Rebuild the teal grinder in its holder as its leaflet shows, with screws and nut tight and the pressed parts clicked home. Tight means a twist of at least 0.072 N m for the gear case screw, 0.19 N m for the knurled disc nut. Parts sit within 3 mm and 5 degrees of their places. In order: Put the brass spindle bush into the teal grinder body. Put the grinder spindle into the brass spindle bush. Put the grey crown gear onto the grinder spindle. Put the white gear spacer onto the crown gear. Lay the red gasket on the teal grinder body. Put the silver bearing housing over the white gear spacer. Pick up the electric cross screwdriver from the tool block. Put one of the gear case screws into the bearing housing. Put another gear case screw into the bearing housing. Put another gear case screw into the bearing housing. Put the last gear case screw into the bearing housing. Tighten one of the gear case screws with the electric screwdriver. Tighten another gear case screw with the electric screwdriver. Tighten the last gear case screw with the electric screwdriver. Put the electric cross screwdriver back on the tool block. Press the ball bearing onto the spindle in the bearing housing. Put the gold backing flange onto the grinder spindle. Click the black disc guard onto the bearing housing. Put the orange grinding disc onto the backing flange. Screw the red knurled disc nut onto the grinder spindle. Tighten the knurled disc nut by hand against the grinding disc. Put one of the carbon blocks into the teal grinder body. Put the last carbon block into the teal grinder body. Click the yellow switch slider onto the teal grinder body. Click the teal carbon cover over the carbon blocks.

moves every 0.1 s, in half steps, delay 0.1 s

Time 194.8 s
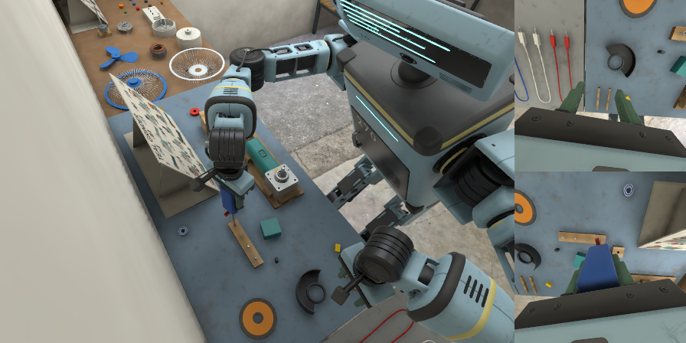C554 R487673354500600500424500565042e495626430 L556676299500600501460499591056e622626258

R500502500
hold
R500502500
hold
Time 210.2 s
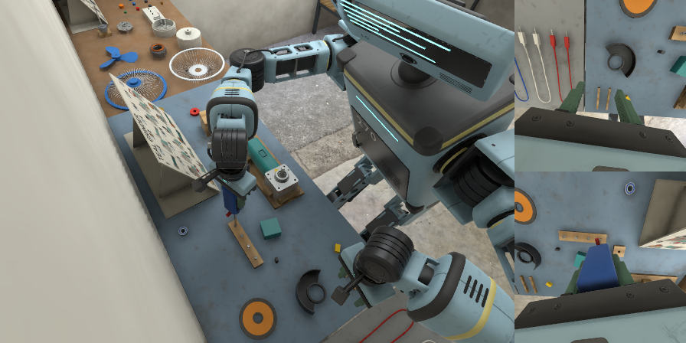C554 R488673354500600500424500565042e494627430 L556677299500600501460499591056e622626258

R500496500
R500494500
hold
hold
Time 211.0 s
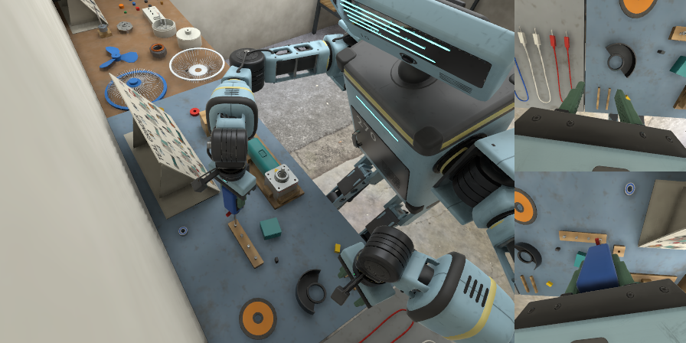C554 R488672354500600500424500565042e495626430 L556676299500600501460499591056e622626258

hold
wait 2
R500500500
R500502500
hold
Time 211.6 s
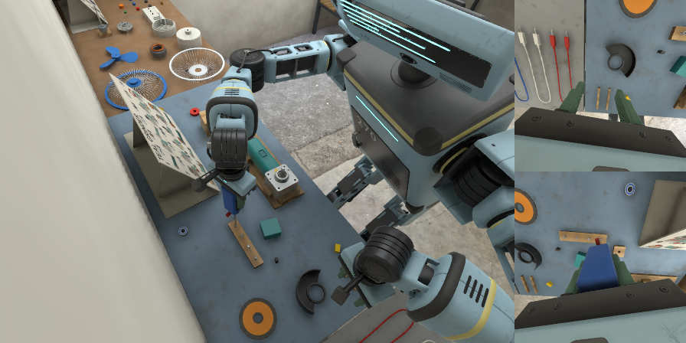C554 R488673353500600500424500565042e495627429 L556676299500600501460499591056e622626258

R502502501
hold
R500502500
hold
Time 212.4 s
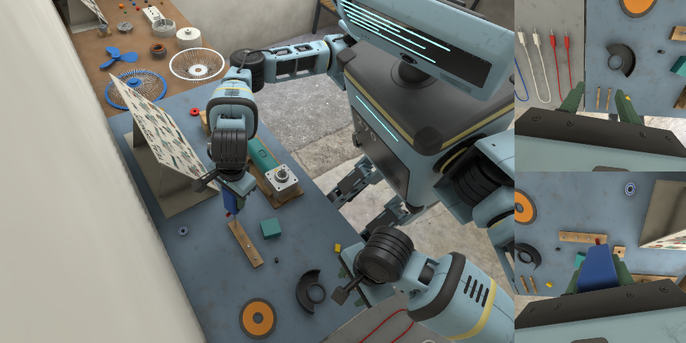C554 R488673354500600500424500565042e495627429 L556676299500600501460499591056e622626258

R500500500
hold
hold
hold
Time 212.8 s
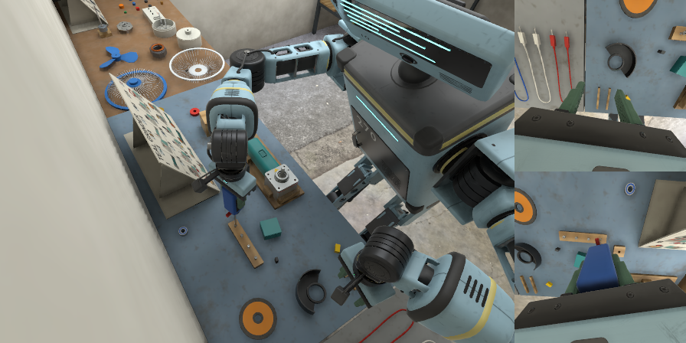C554 R488673354500600500424500565042e495627429 L556677299500600501460499591056e622626258

hold
R500498500
R500496500
hold
R500494500
hold
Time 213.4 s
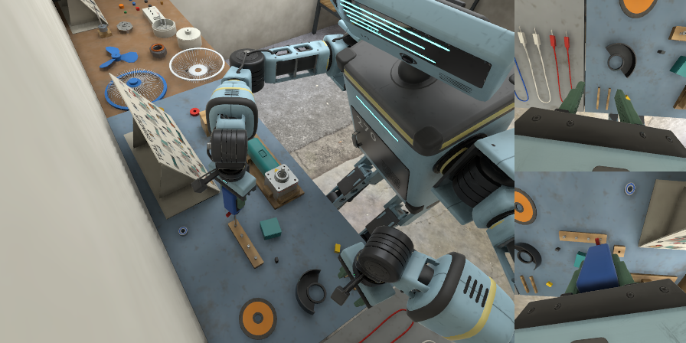C554 R488673354500600501424500565042e495627429 L556676299500600501460499591056e622626258

R498496499
hold
hold
hold
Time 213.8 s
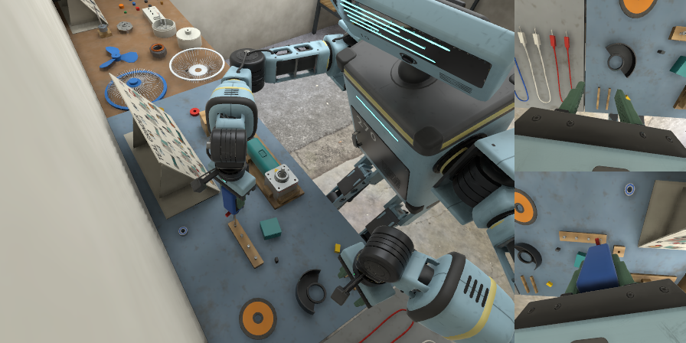C554 R487672353500600500424500565042e495627429 L556676299500600501460499591056e622626258

hold
hold
R500500500
hold
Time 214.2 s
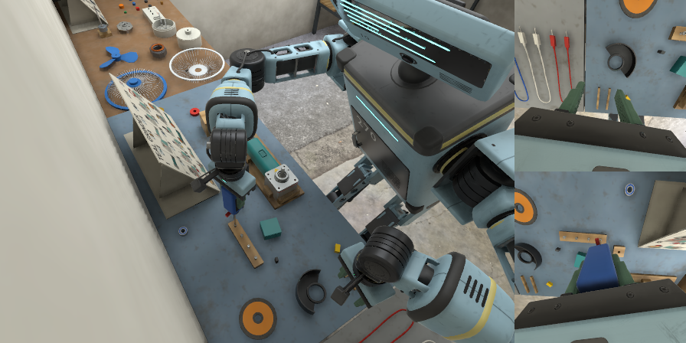C554 R487672353500600500424500565042e495626429 L556676299500600501460499591056e622626258

R500502500
R498502499
R500502500
R500504500
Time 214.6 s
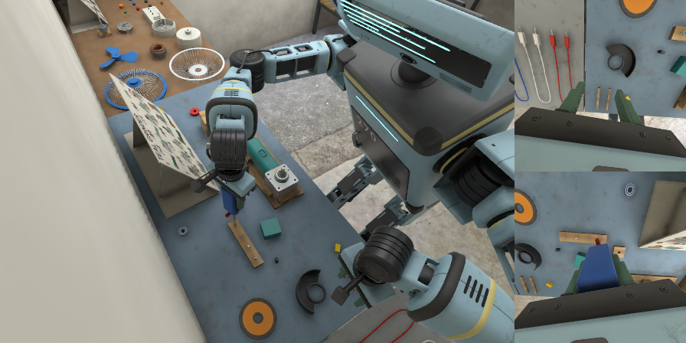C554 R487673353500600500424500565042e495627429 L556676299500600501460499591056e622626258

R500502500
hold
hold
hold
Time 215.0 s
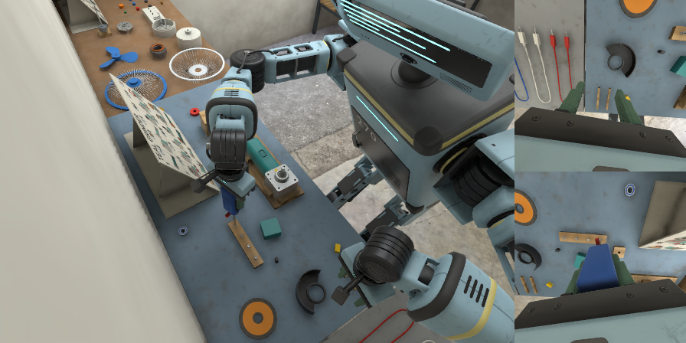C554 R487673353500600500424500565042e495627429 L556677299500600501460499591056e622626258

hold
hold
R500500500
hold
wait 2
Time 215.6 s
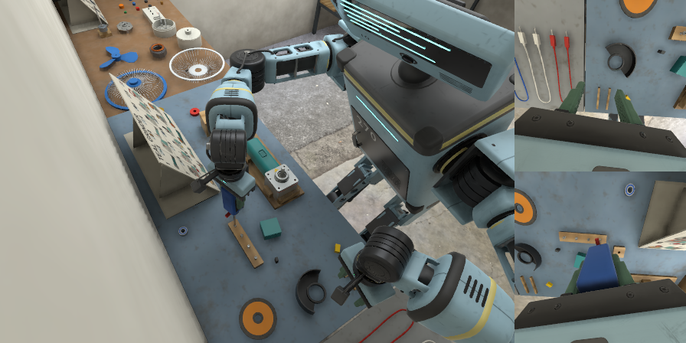C554 R487673353500600500424500565042e495627429 L556677299500600501460499591056e622626258

hold
R500498500
R500496500
hold
R500494500
hold
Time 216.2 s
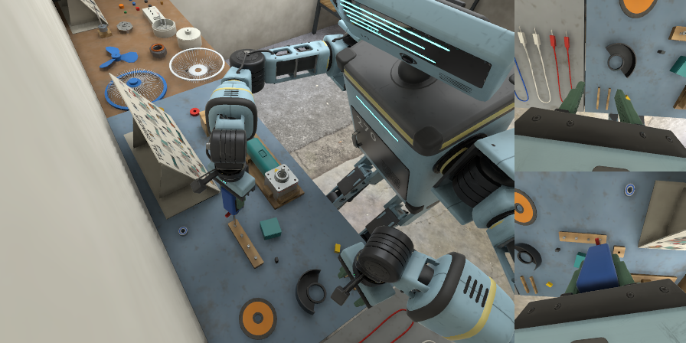C554 R487673353500600501424500565042e495627429 L556677299500600501460499591056e622626258

hold
R498498499
hold
hold
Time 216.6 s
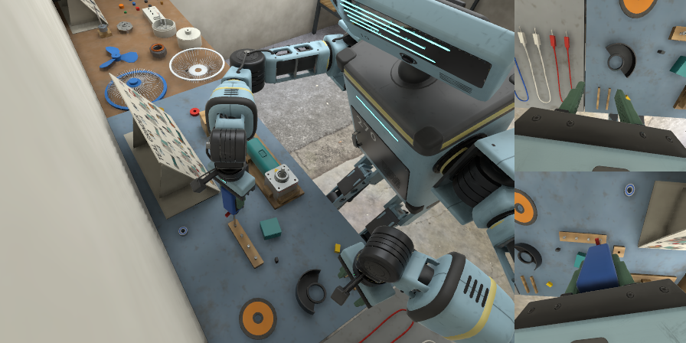C554 R487672353500600500424500565042e495627429 L556676299500600501460499591056e622626258

hold
hold
hold
R500500500
R499502502
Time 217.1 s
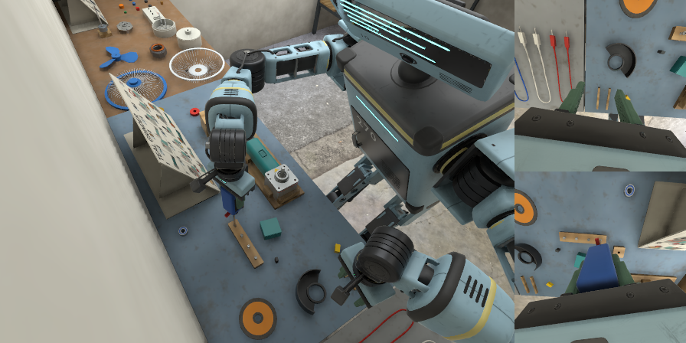C554 R487672353500600500424500565042e495627429 L556676299500600501460499591056e622626258

R499502502
R500502500
R500504500
hold
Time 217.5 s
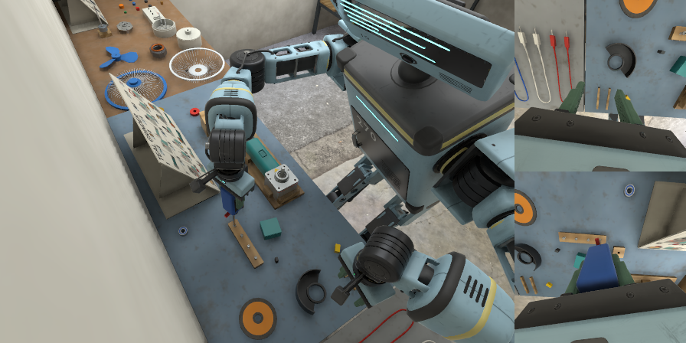C554 R487673353500600500424500565042e495627429 L556676299500600501460499591056e622626258

hold
R500502500
hold
hold
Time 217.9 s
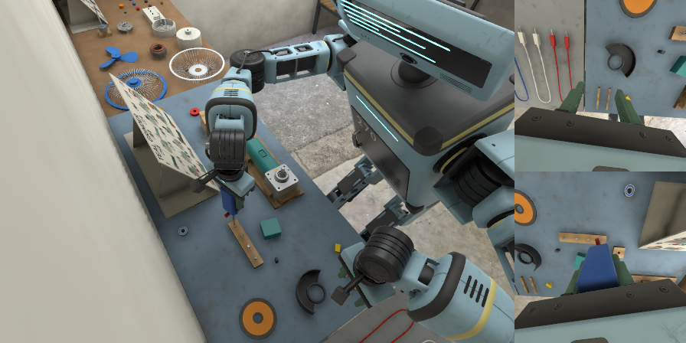C554 R487673353500600500424500565042e495627429 L556677299500600501460499591056e622626258

hold
R502500501
hold
hold
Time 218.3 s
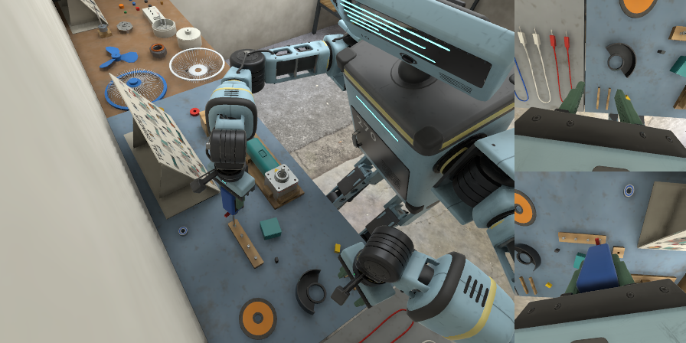C554 R487673353500600501424499565042e495627429 L556677299500600501460499591056e622626258

R500500500
hold
R500498500
hold
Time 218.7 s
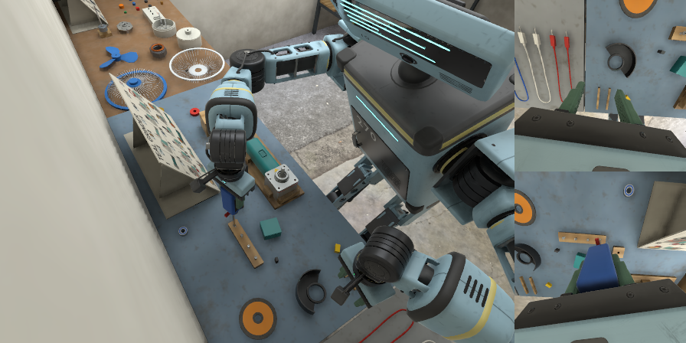C554 R487673354500600501424500565042e495627429 L556676299500600501460499591056e622626258

R500496500
R500494500
hold
hold
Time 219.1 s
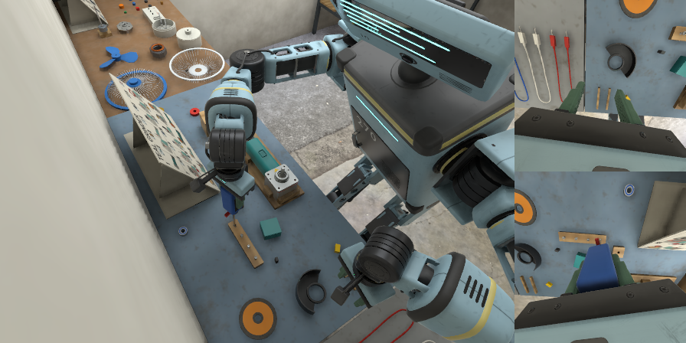C554 R487672354500600500424500565042e495627429 L556676299500600501460499591056e622626258

hold
hold
hold
hold
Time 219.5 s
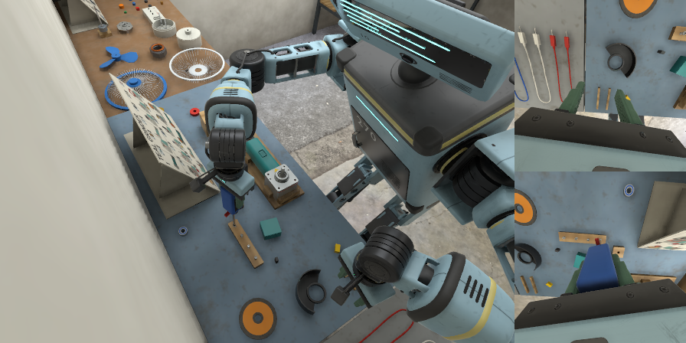C554 R487672354500600500424500565042e495627429 L556676299500600501460499591056e622626258

hold
R500500500
hold
R500502500
R500502500
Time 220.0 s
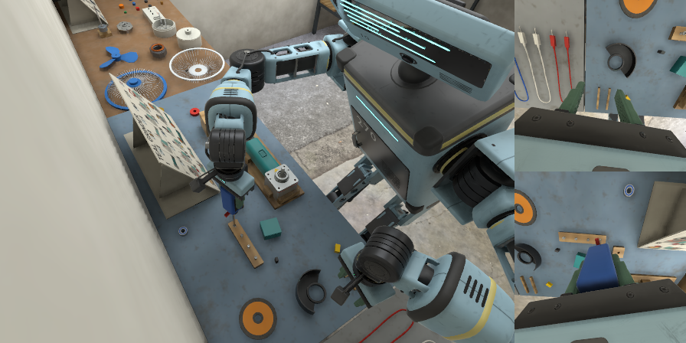C554 R487673354500600500424500565042e495627429 L556676299500600501460499591056e622626258

R500502500
R500504500
hold
R500502500
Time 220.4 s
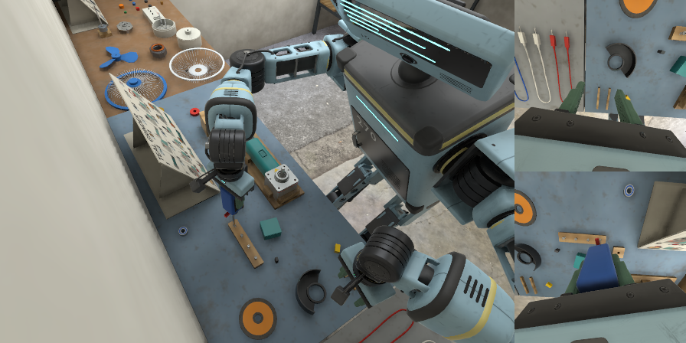C554 R487673354500600500424500565042e495627429 L556676299500600501460499591056e622626258

hold
hold
hold
R501500498
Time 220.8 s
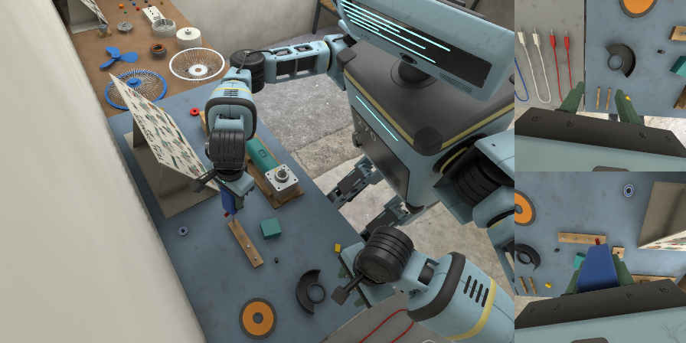C554 R487673354500600501424499565042e495627429 L556677299500600501460499591056e622626258

R500500500
hold
hold
hold
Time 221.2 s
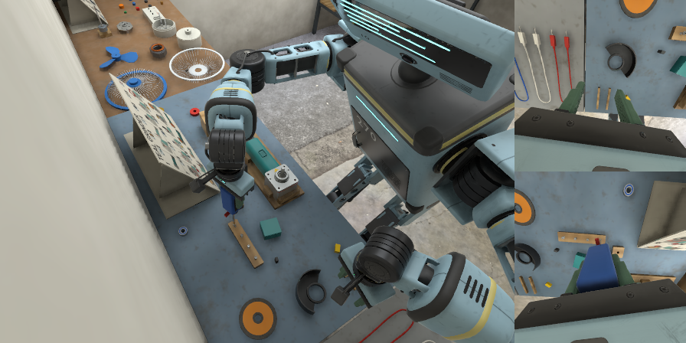C554 R487673354500600501424500565042e495627429 L556676299500600501460499591056e622626258

hold
R498498499
R500496500
hold
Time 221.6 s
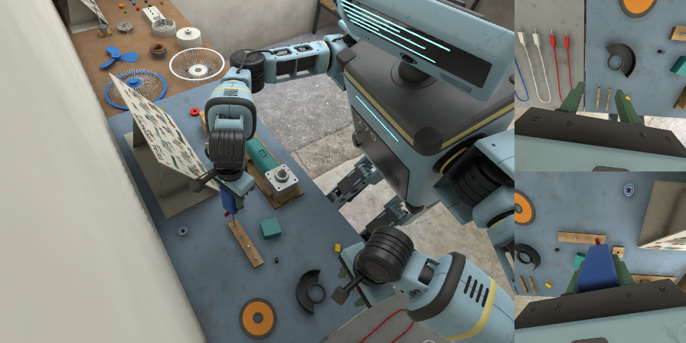C554 R487673354500600501424500565042e495627429 L556676299500600501460499591056e622626258

R500494500
hold
R498496499
hold
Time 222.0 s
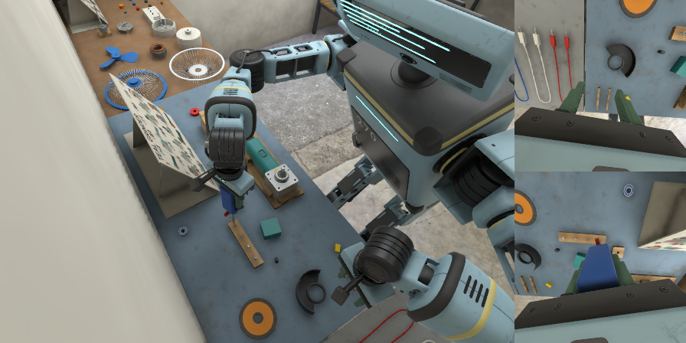C554 R487672354500600500424500565042e495627429 L556676299500600501460499591056e622626258

hold
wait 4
R501500503
R501502503
R501504503
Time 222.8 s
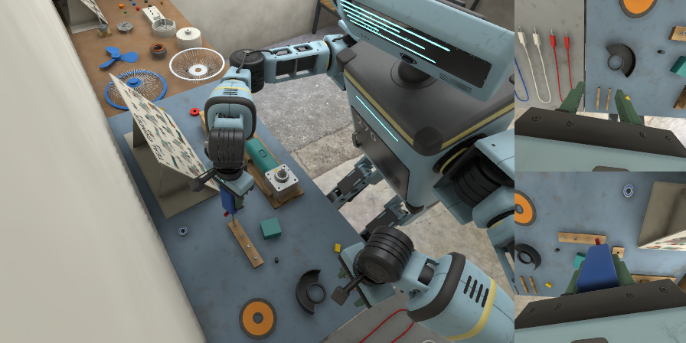C554 R486673354500600500424500565042e495627429 L556676299500600501460499591056e622626258

hold
R500502500
hold
hold
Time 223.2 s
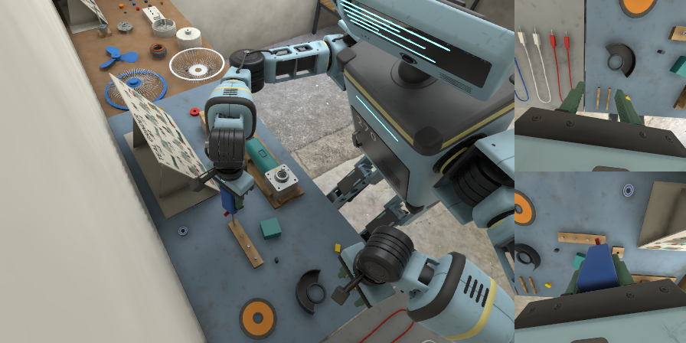C554 R486673354500600500424500565042e494627430 L556676299500600501460499591056e622626258

hold
hold
hold
hold
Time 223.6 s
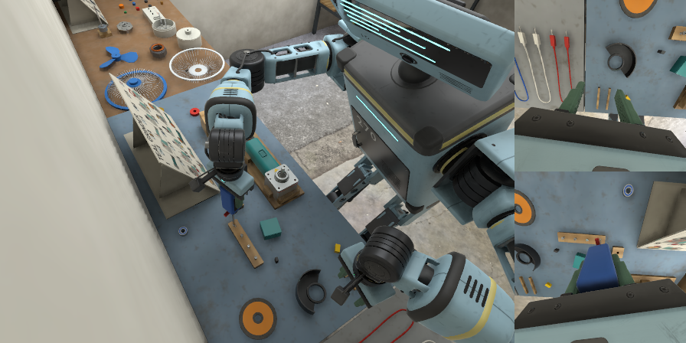C554 R486673354500600500424500565042e495627430 L556676299500600501460499591056e622626258

hold
R500500500
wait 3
R500498500
R500496500
R500494500
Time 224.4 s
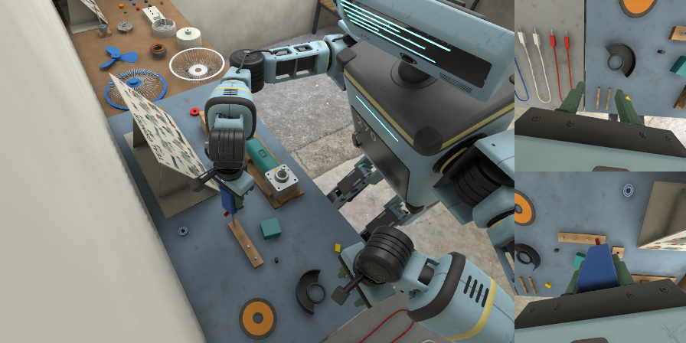C554 R486673354500600500424500565042e495627430 L556676299500600501460499591056e622626258

hold
hold
hold
hold
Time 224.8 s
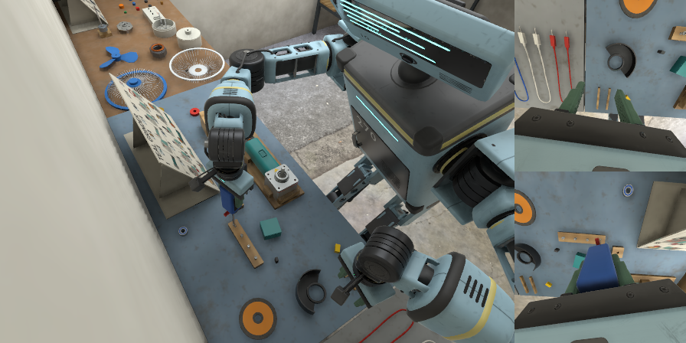C554 R486673354500600500424500565042e495627430 L556676299500600501460499591056e622626258

hold
hold
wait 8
R503496499
hold
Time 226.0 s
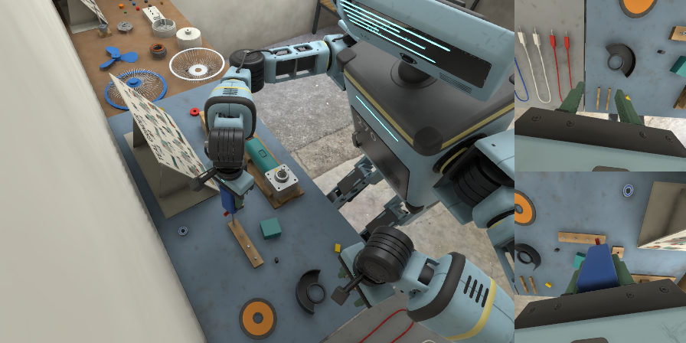C554 R486672354500600500424500565042e495627430 L556676299500600501460499591056e622626258

R503496499
R503498499
R503498499
R504498500
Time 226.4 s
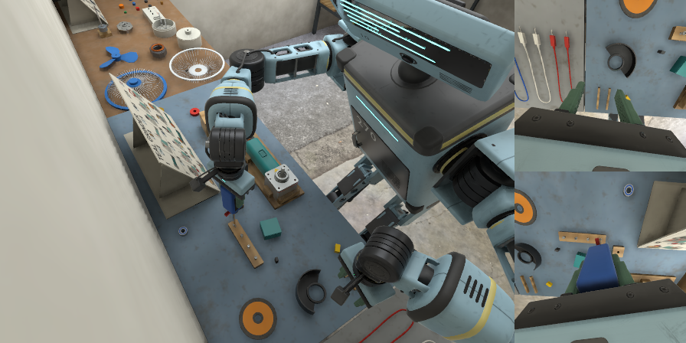C554 R487672354500600500424500565042e495627430 L556676299500600501460499591056e622626258

hold
R502498501
hold
hold
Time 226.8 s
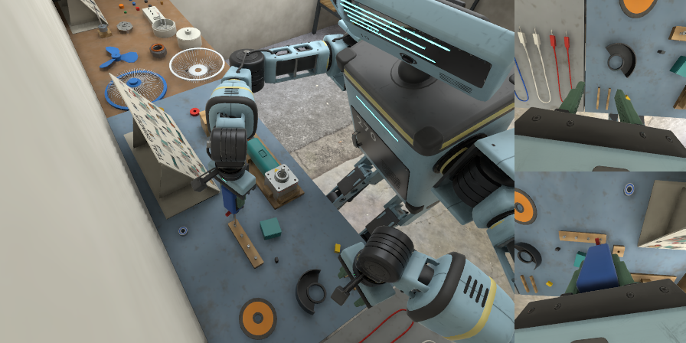C554 R487672354500600500424500565042e495627430 L556676299500600501460499591056e622626258

hold
hold
R500496500
R500492500
R500490500
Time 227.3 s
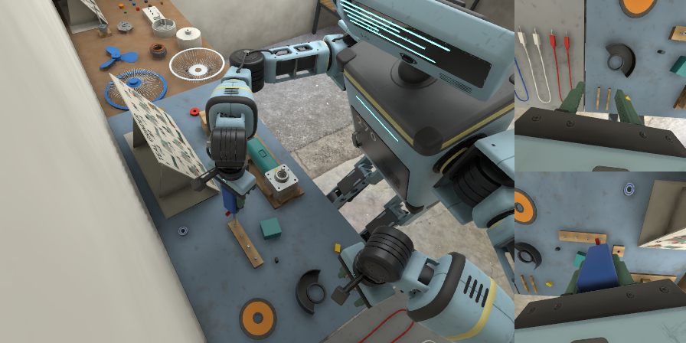C554 R487672354500600500424500565042e495627430 L556676299500600501460499591056e622626258

R499490502
R499490502
R499490502
R500492500
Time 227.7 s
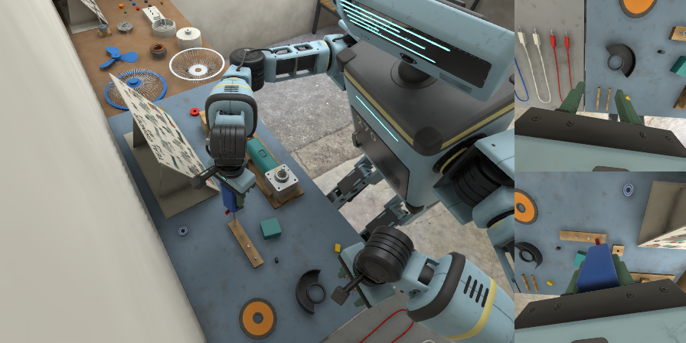C554 R487670354500600500424500565042e495626430 L556676299500600501460499591056e622626258

hold
hold
hold
R500498500500498500500
R500500500500494500500
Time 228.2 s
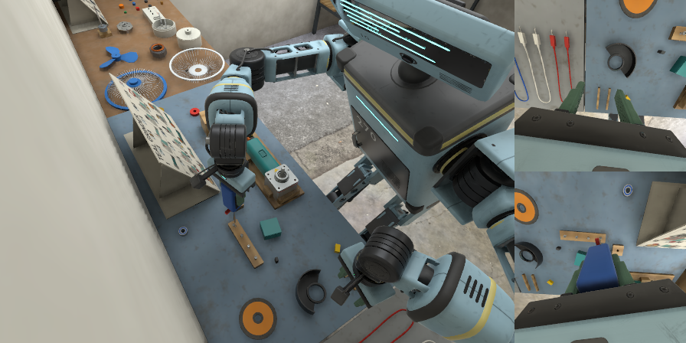C554 R487670354500600500424500565042e495626430 L556676299500600501460499591056e622626258

R500500500500490500500
R498500499500486500500
R498500499500482500500
R498500499500482500500
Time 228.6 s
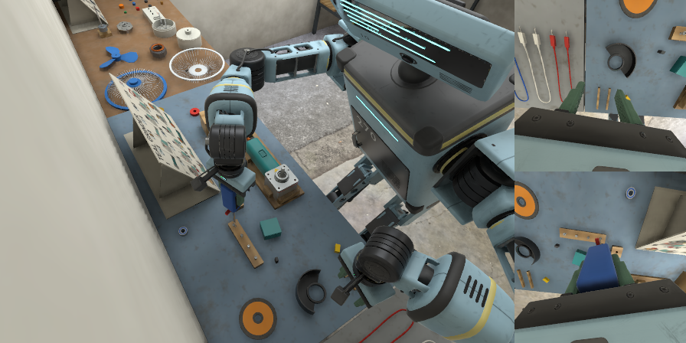C554 R487670354500600500418500558042e495626429 L556676299500600501460499591056e622626258

R498502499500484500500
R497502498500484500500
R498502499500486500500
R498502499500490500500
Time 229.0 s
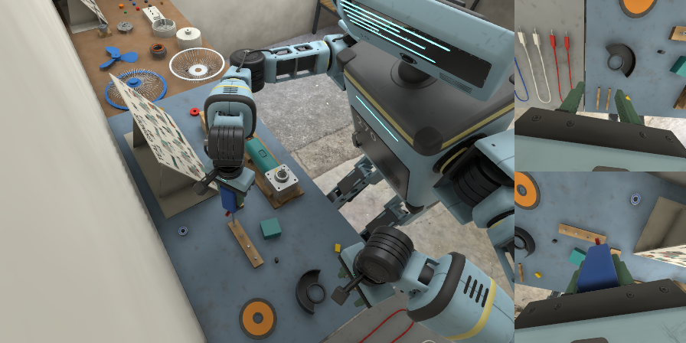C554 R486671354500600501412500547042e495626429 L556676299500600501460499591056e622626258

R500502500
R500502500
R500502500
R500502500
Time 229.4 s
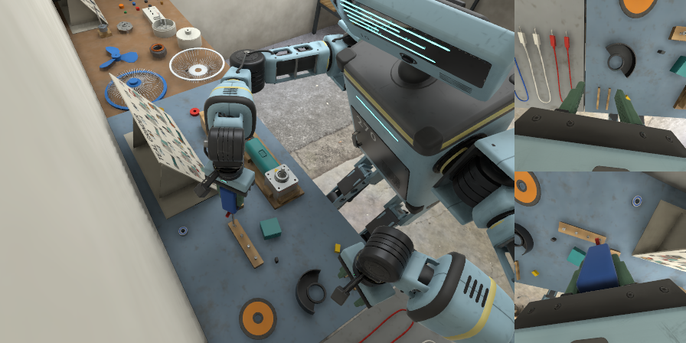C554 R486672354500600501410500545042e495627429 L556676299500600501460499591056e622626258

R501502498
R501504498
hold
R502500501
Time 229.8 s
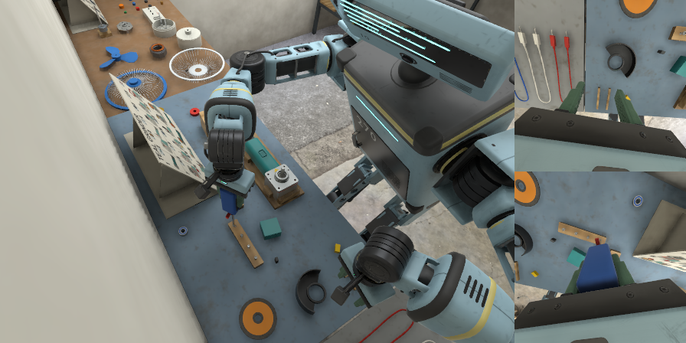C554 R486673353500600501411500545042e495627429 L556676299500600501460499591056e622626258

R500498500
R500498500
hold
hold
hold
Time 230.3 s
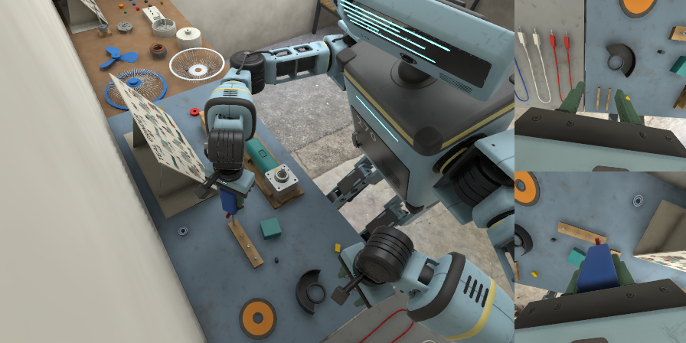C554 R486673353500600501411500545042e495628429 L556676299500600501460499591056e622626258

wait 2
R502498501
hold
R502498501
R502500501
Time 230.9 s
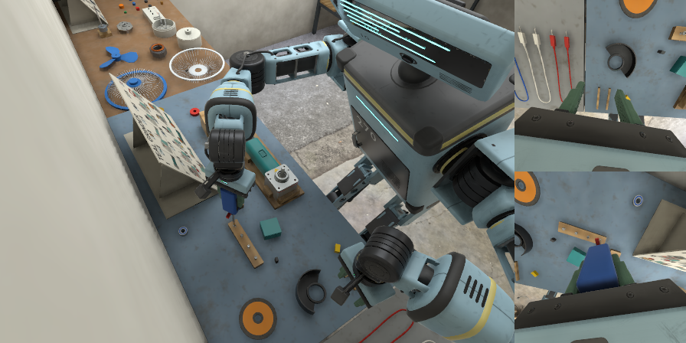C554 R486673353500600501411500545042e495628429 L556676299500600501460499591056e622626258

R503500502
hold
hold
R502500501
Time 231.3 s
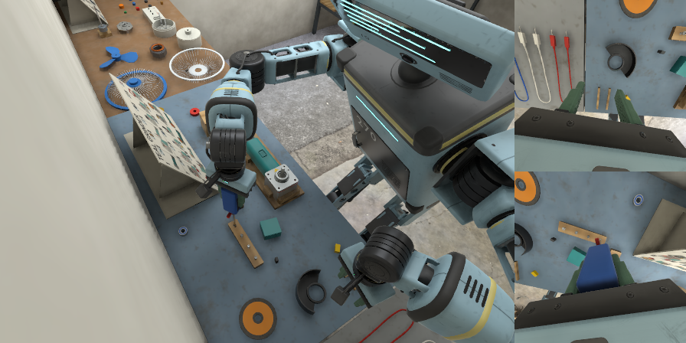C554 R487673354500600500411500545042e495628429 L556676299500600501460499591056e622626258

hold
hold
R502502501
hold
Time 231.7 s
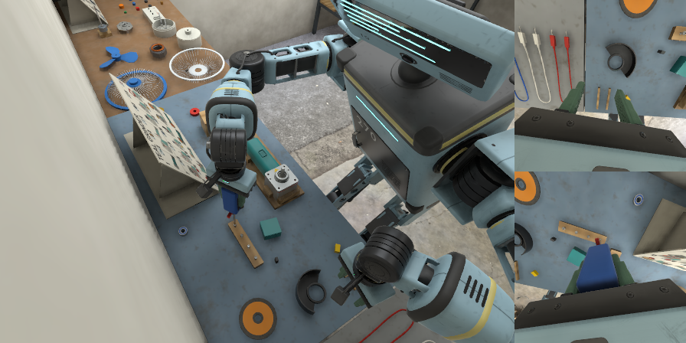C554 R487673354500600500411500545042e495628429 L556676299500600501460499591056e622626258

hold
hold
hold
R500500500
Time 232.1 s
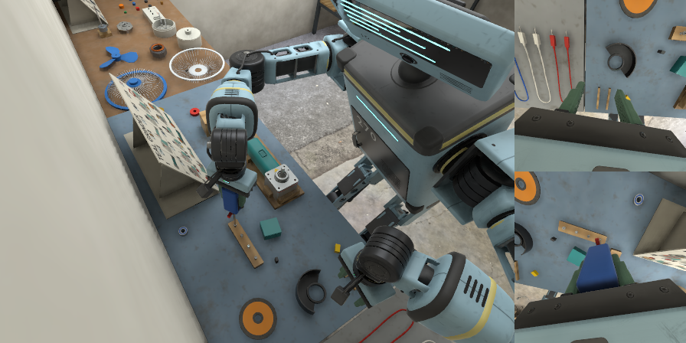C554 R487673354500600500411500545042e495628430 L556676299500600501460499591056e622626258

R498496499
hold
R500494500
R500492500
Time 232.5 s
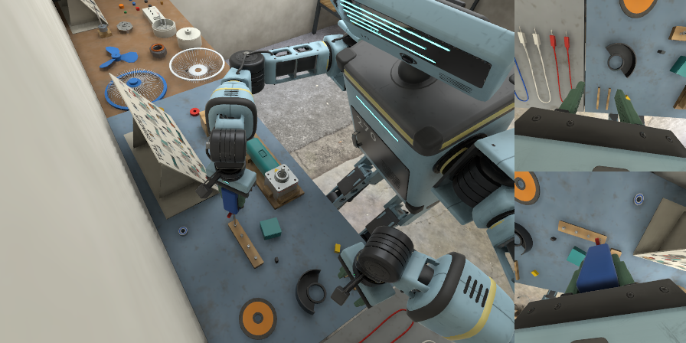C554 R487673354500600501411500545042e495628429 L556677299500600501460499591056e622626258

hold
hold
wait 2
R503498499
hold
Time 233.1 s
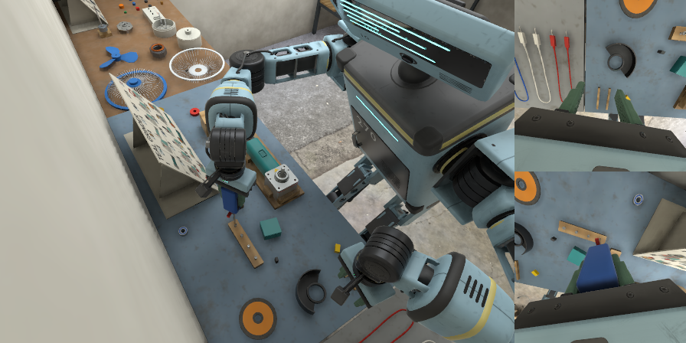C554 R487672354500600501411500545042e495627429 L556676299500600501460499591056e622626258

R503500499
R502502501
hold
R500500500
